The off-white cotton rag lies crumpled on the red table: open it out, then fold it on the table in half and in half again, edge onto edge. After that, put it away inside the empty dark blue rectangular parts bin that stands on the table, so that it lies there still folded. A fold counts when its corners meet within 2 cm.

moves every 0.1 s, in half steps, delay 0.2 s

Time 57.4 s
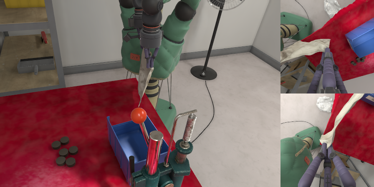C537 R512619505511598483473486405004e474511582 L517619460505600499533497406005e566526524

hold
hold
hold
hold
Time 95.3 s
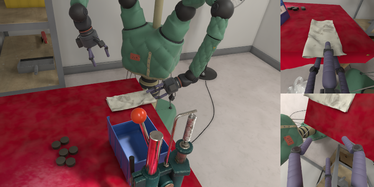C537 R453640509530595507475514404087e442527575 L524680489410534472458453578031e598574516

R388496567496508511500 L504496503500500500490
R393498565496508511500 L503498501500500500490
R403496560498508510500 L503496501
R423498548499506507500 L501496502500500500490
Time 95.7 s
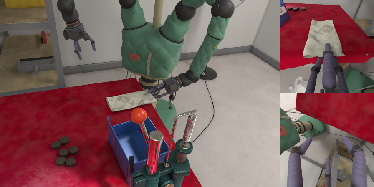C537 R434639520525597503470511405087e437525586 L525679489410534472458453578031e599574516

R446496535498504505500 L501496502500500500490
R471498518 L501498502500500500490
L501498502500500500490
R497498504501500502500
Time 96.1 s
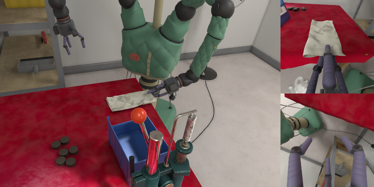C537 R421639528521598501466509406087e435525591 L525679489410534472458453578022e599574516

L500498500500500500494
R501496502 L500496500500500500494
L500496500500500500494
L501496502
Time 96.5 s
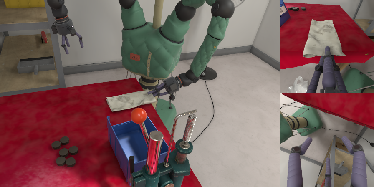C537 R420639528520598501466508406087e435525591 L525679489410534472458453577012e599574516

hold
hold
hold
hold
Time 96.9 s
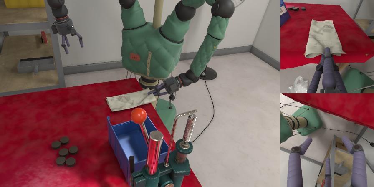C537 R420639528520598501466509406087e435525591 L525679489410534472458453577006e599574516

hold
hold
R503498501
hold
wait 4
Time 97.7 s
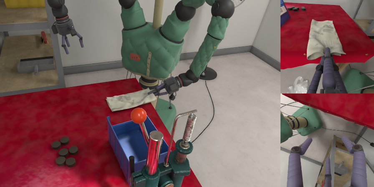C537 R421639528520598501466509406087e435525591 L525679489410534472458453577006e599574516

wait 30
L498490501501498493500
L496480500503498483500
L489462496506498466500
L484450494511496453500
L479440493513496440500
L474436492515494435500
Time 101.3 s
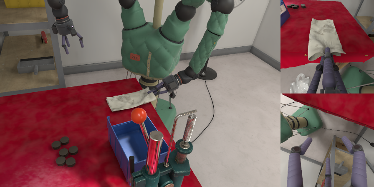C537 R421639528520598502466509406087e435525591 L524676489415545472452456576006e595561520

L469438491517494434500
L464440486518492436500
L464452486517492443500
L467462487514494451500
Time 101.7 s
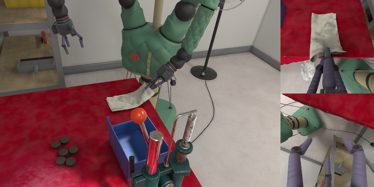C537 R420639528520598501466509406087e435525591 L519666487439575475436471571006e584540528

L472470489511494459490
L472474487510494462500
L468476484514494460500
L462478485517494456500
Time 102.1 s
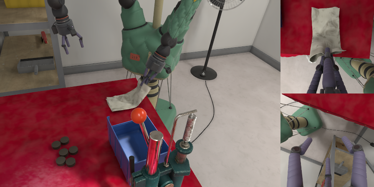C537 R420639528520598501466509406087e435525591 L513660485464591480426485566006e573530522

L454480482521494452500
L446480480523494447500
L440482478527492440500
L438488477529492440500
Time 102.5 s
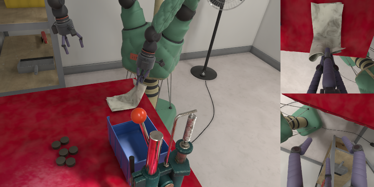C537 R420639528520598501466508406087e435525591 L507657482489599489422498563005e558528515

L438496477530492439500
L440504478531494441500
L446512480530494443500
L451518481527494449500
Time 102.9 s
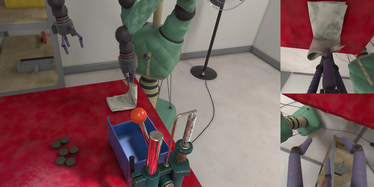C537 R420639528520598501466508406087e435525591 L496655477524597506422516560005e535542509

L457522481523496456500
R503496501 L459528480518496464500
L458534478514498473500
L462538481508498480500
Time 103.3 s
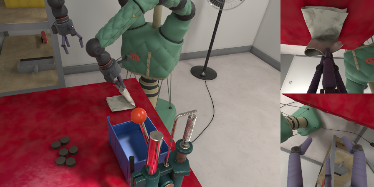C537 R420639528520598501466508406087e435525591 L486659474550584522426528562005e516568506

L470536483
L481528489
hold
L501506497500500500500
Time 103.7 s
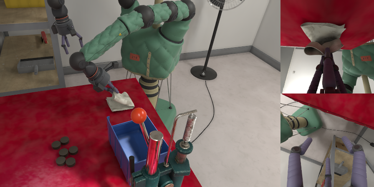C537 R420639528520598501466508406087e435525591 L479665471558577527429532563005e507591509

hold
hold
hold
hold
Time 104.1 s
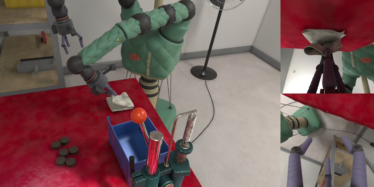C537 R420639528520598501466508406087e435525591 L478667470559576527429532563005e506594509

hold
L505496502
L508494503
hold
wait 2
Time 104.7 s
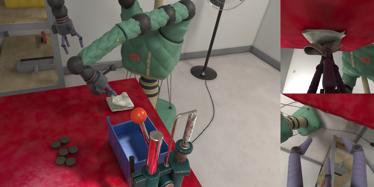C537 R420639528520598501466509406087e435525591 L479667470559576527429532563005e507593509

hold
hold
L501504502499500503500
L496512502497500504500
L489524501496500506500
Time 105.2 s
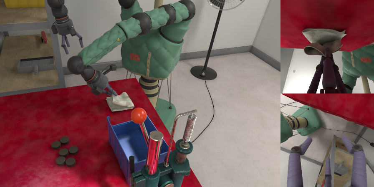C537 R420639528520598501466509406087e435525591 L479666470559577527429532563005e507593509

L484532499495500509510
L483530497495500509503
L488522497497500508511
L492510497
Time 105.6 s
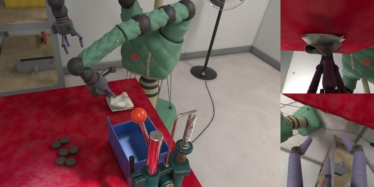C537 R420639528520598501466509406087e435525591 L476671470556579526428531562005e506597510

L496500500497500504516
L496492500497500504500
L492484497495500507517
L483478493494500514500
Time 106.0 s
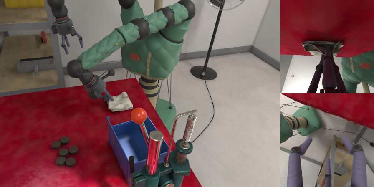C537 R420639528520598501466509406087e435525591 L474673469554581525427530562014e505599510

L474472488491500522500
L472472489490500525500
L478476491490500520500
L487484495
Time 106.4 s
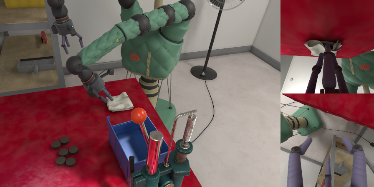C537 R420639528520598501466509406087e435525591 L471670467547586521425526561026e507590509

hold
L500494500499500503500
L504496503501500502500
hold
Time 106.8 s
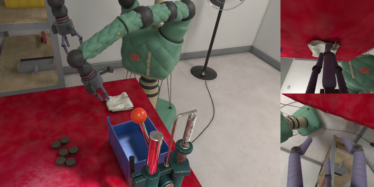C537 R420639528520598501466509406087e435525591 L468668466541590518423523560026e508585509

hold
L504498505501502497508
L505500506502504495522
L508502512504508489500
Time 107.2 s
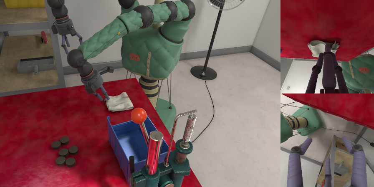C537 R420639528520598501466509406087e435525591 L468668466540590518423522560026e508585508

L511502514506512486535
L513504518507512483500
L514508520506512484530
L518516523504508489500
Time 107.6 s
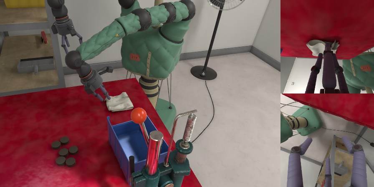C537 R420639528520598501466509406087e435525591 L469669468548586519428526565048e505591510

L523518524
L526516525501502497500
L526506525
L515500531
